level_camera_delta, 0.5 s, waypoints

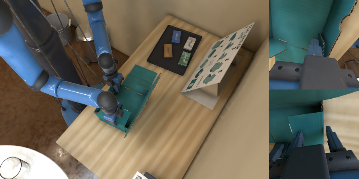R -131 1012 385, 6 100 6, -37 8 -93, 60. L -138 1071 576, 16 97 -17, -90 21 37, 0. Base. Camera 1912, -4 88 47, 100 4 0

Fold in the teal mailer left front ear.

R500502499499500500500 L511485499502505501500 B500500500
